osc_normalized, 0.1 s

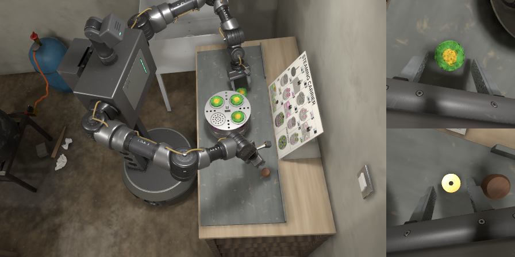R 683 -115 55, 25 26 -93, 72 -69 0, 52. L 528 261 56, 19 -31 -93, -85 -52 0, 72. Camera 744 -729 1506, -24 43 -87, 96 26 -14

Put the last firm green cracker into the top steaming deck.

[0.000, 0.000, 0.000, 0.000, 0.000, 0.000, 0.06, 0.006, -0.010, -0.042, 0.000, 0.000, 0.000, -0.31]
